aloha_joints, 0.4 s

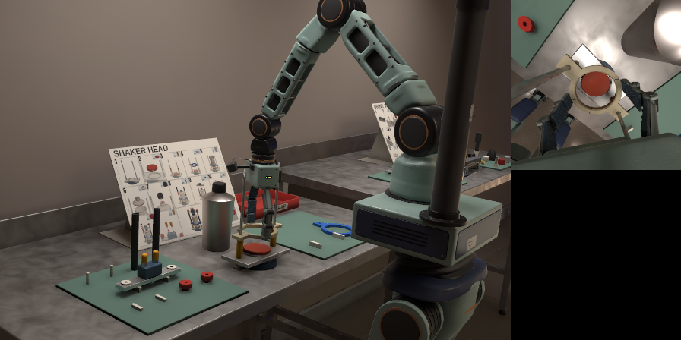R joints 10 43 9 112 -14 27 -49, 478 -14 93, 0 0 -100, 86 -51 0, 106. Torso joints 443. Base. Camera -506 1276 619, 60 -77 -22, -78 -63 7
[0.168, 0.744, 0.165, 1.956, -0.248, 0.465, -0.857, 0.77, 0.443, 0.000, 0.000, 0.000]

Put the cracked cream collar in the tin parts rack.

[0.177, 0.707, 0.176, 1.965, -0.241, 0.492, -0.863, 0.71, 0.443, 0.000, 0.000, 0.000]
